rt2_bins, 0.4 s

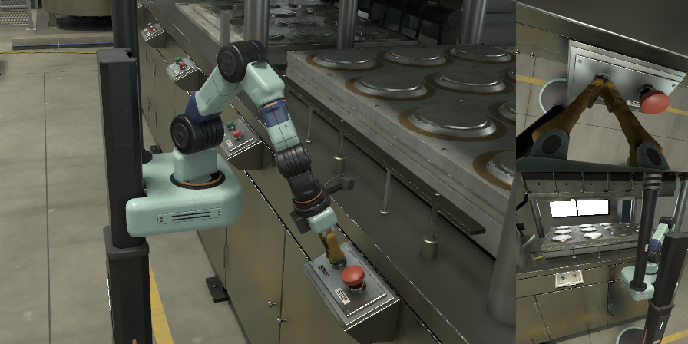R 272 -245 907, 43 0 -90, 0 -100 0, 0. Camera -204 -1202 1537, 29 87 -40, 95 -30 3

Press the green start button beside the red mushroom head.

0 102 135 173 127 128 128 153
